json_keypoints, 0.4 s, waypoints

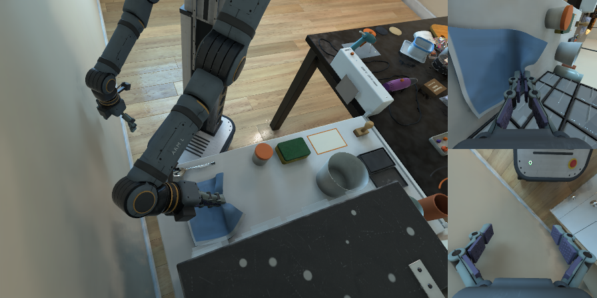R 314 -155 654, 0 0 -100, 0 100 0, 106. L 475 315 856, -47 59 -66, -49 44 75, 4. Camera 655 334 1450, -48 -10 -87, -42 90 13
{"right": {"points": [314.2, -154.5, 774.2, 314.0, -217.6, 654.2, 314.0, -91.7, 654.1]}, "left": {"points": [531.3, 243.9, 935.2, 469.2, 320.0, 865.3, 480.9, 309.6, 847.6]}}

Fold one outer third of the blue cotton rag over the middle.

{"right": {"points": [313.9, -154.6, 774.2, 313.8, -217.7, 654.3, 313.8, -91.7, 654.2]}, "left": {"points": [538.9, 228.8, 927.5, 479.4, 305.7, 856.4, 489.8, 297.4, 841.5]}}
